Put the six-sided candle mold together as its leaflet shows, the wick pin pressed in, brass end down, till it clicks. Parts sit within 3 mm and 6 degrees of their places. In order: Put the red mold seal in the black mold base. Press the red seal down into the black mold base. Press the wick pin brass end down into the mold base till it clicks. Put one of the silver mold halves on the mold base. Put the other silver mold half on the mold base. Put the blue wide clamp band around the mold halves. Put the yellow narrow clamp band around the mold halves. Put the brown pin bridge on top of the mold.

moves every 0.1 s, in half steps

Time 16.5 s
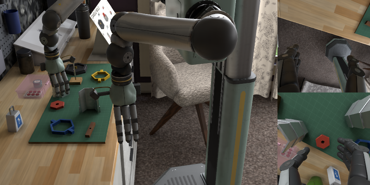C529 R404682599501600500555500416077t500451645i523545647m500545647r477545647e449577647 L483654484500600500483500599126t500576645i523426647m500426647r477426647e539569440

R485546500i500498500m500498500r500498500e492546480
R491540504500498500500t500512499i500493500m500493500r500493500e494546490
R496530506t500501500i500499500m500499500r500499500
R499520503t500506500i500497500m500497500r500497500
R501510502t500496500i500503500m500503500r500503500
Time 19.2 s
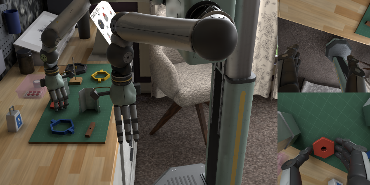C529 R400701598499600500557500418063t500459645i523539647m500539647r477539647e448590643 L483654484500600500483500599126t500576645i523426647m500426647r477426647e539569440

Rt500505500i500495500m500495500r500495500
Rt500505500i500495500m500495500r500495500
Rt500505500i500495500m500499500r500495500
Rt500500499i500495500r500495500
Rt500499500i500495500r500499500
Rt500503499i500499499m500498499r500499499
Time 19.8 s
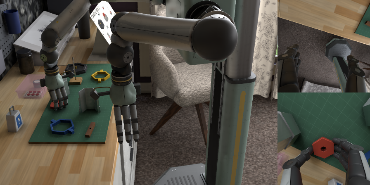C529 R400701598499600500557500418057t500461645i523531647m500536647r477533647e448590643 L483654483500600500483500599126t500576645i523426647m500426647r477426647e539569440

Rt500509499i500499499m500496499r500498499
Rt500514498i500497499m500494499r500495499
Ri500496499
Ri500495499m500493499r500494499
Ri500494499m500492499
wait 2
R502480504
R502462504
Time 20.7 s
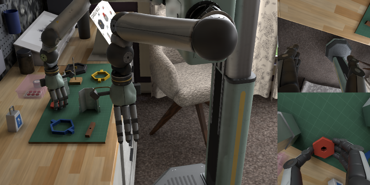C529 R400699598500600500557500418054t500464645i523531646m500536647r477532646e448590644 L483654483500600500483500599126t500576645i523426647m500426647r477426647e539569440

R501442502
R503430501
R501416502
R503412503
R503412503e510446502
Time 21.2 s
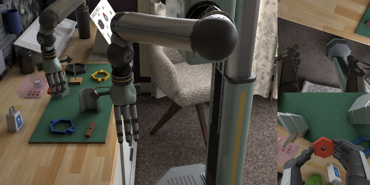C529 R400680598499600500557500418054t500464645i523531646m500536647r477532646e449578648 L483654483500600500483500599126t500576645i523426647m500426647r477426647e539569440

R502412506
R501418519499502498500
R503430538
R504452561500502500500
R505474580500504500500
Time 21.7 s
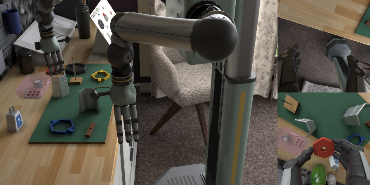C529 R401660606499600499556500417054t500464645i523531646m500536647r477532646e453566655 L483654483500600500483500599126t500576645i523426647m500426647r477426647e539569440

R504490589
R504496587500504500500
R504498587502504499500e519496551
R504498587502504499500e519498546
R506498586500504500500e522500547
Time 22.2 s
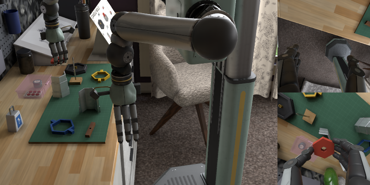C529 R401659629500600500553500415054t500464645i523531646m500536647r477532646e459565672 L483654484500600500483500599126t500576645i523426647m500426647r477426647e539569440

R504498589500504500500e524500548
R504498587500504500500
R503498585502504499500
R505498585502504499500
R506496586500504500500
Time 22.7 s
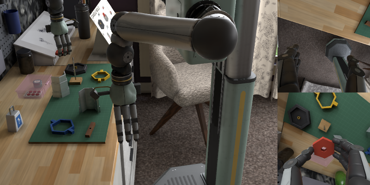C529 R402659653500600500550500413054t500464645i523531646m500536647r477532646e466566685 L483654484500600500483500599126t500576645i523426647m500426647r477426647e539569440

R506496588500504500500
R506498588500504500500
R506500588e519502525
R507504584502504499500
R504518572
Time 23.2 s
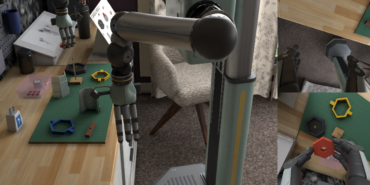C529 R403659677500600500547499412054t500464645i523531646m500536647r477532646e472567694 L483654484500600500483500599126t500576645i523426647m500426647r477426647e539569440

R504534561
R503544538501502502500
R501546519e497532508
R503540507e493532503
R503526503
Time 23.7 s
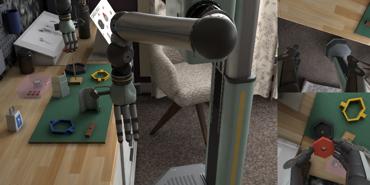C529 R403670687500600500545500411054t500464645i523531646m500536647r477532646e473575697 L483654484500600500483500599126t500576645i523426647m500426647r477426647e539569440

R504512500
hold
R502498499
hold
R502500499
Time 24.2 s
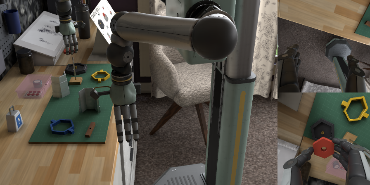C529 R403672687500600500545500411054t500464645i523531646m500536647r477532646e473576697 L483654484500600500483500599126t500576645i523426647m500426647r477426647e539569440

R505506502
R509516505
R514526507e505526511
R516534508
R517542510499498503500
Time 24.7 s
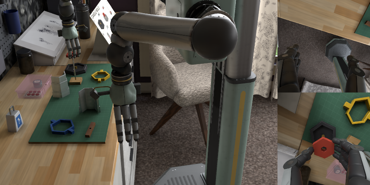C529 R405678688500600500545500411054t500464645i523531646m500536647r477532646e474580700 L483654484500600500483500599126t500576645i523426647m500426647r477426647e539569440

R514544507e507530512
R514542507501500502500e503530507
R510538504e498522501
R507532501e494518496
R504528500
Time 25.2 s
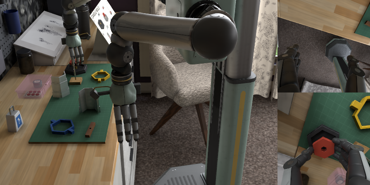C529 R408691690499600500546501411054t500464645i523531646m500536647r477532646e475586702 L483653484500600500483500599126t500576645i523426647m500426647r477426647e539569440

R502520499
R502514499
R500506500
hold
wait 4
R504496498
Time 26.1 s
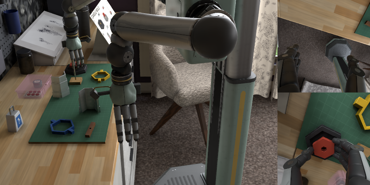C529 R408694690499600500546501411054t500464645i523531646m500536647r477532646e474588701 L483654484500600500483500599126t500576645i523426647m500426647r477426647e539569440

hold
hold
hold
R500500500
R501502502
R501504502499500498500
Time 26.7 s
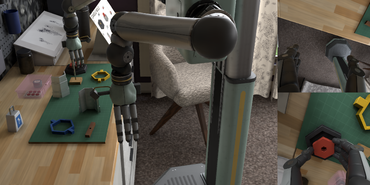C529 R408694690499600500546501411054t500464645i523531646m500536647r477532646e474588701 L483654484500600500483500599126t500576645i523426647m500426647r477426647e539569440

hold
R502500499
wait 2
R502500499
R502502499
R502504499
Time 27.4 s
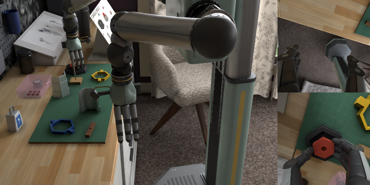C529 R408695690499600500546500411054t500464645i523531646m500536647r477532646e474589701 L483654484500600500483500599126t500576645i523426647m500426647r477426647e539569440

R502502499
R502502499
R502502499
hold
R500500500
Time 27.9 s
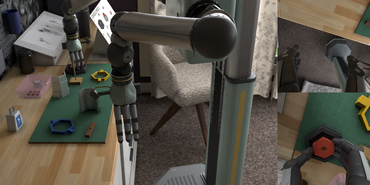C529 R408696690499600500546500411054t500464645i523531646m500536647r477532646e473589700 L483654484500600500483500599126t500576645i523426647m500426647r477426647e539569440

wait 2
Rt500508499i500497500m500494499r500496500
Rt500503500i500499500m500498500r500499500
Rt500499500i500501500m500501500r500501500
hold
Rt500498500i500501500m500501500r500501500
Ri500501500r500502500
Rt500495500i500504500m500503500r500504500
Rt500492500i500508500m500505500r500508500
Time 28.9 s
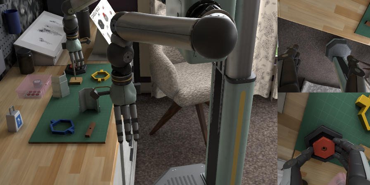C529 R408696690499600500546500411057t500464645i523533646m500538647r477533646e473590700 L483654484500600500483500599126t500576645i523426647m500426647r477426647e539569440

Rt500491500i500509500r500510500
Rt500490500i500510500m500503500r500510500
Rt500490500i500509500r500510501
Rt500498500i500507500m500502500r500507501
Rt500502500m500501500r500505501
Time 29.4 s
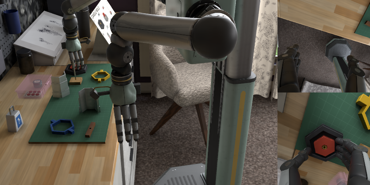C529 R407696690499600499546500411069t500455645i523541646m500542647r477542646e473589700 L483654484500600500483500599126t500576645i523426647m500426647r477426647e539569440

R506500500i500505501m500499500
Rm500498500r500503501
Rr500502501
R504500498i500501500m500498500r500499500
hold
R504500498i500499500r500498500
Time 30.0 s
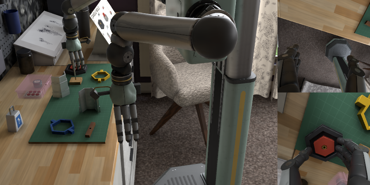C529 R407696690499600499546500411065t500458645i523544647m500541647r477544647e473589700 L483654484500600500483500599126t500576645i523426647m500426647r477426647e539569440

R504498498i500498500r500498500
R503494501r500497500
R503488501i500497500r500497500
R502482499
R502478499i500498500
